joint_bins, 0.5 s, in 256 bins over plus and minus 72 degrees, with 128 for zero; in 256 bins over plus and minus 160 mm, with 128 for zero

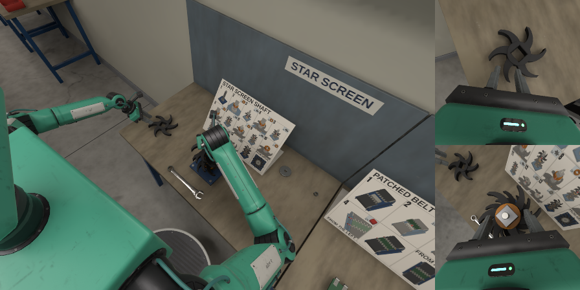R joints 40 17 -56 110 -145 85 19, 541 43 224, 35 37 -86, 73 -68 0, 72. L joints 10 59 -28 86 -100 45 -37, 566 470 57, 43 -34 -84, -61 -80 1, 33. Torso joints 778. Base. Camera 147 -255 956, 46 30 -83, 57 -82 2

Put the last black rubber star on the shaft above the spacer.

131 131 133 140 134 140 132 167 129 121 125 119 126 124 122 77 128 128 128 128
